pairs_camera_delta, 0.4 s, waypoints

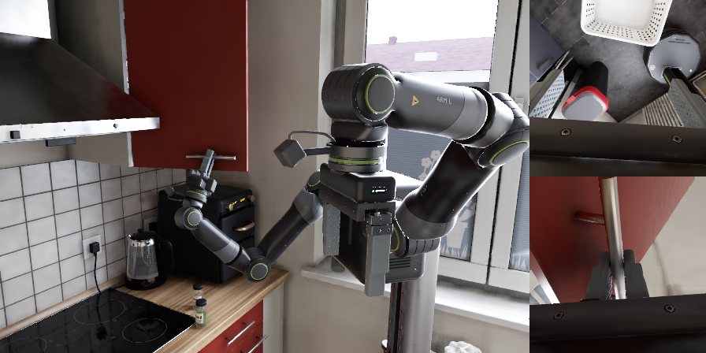R -170 -67 1259, 28 -92 27, -18 -33 -93, 12. L 108 109 504, 0 98 19, -25 -19 95, 110. Camera 1713, 0 -98 -19

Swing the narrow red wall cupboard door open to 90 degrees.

R: position x=-36 y=+13 z=-68 rotation rx=+0.1 ry=+14.9 rz=+2.5 grip=-11 | L: position x=-1 y=+0 z=+0
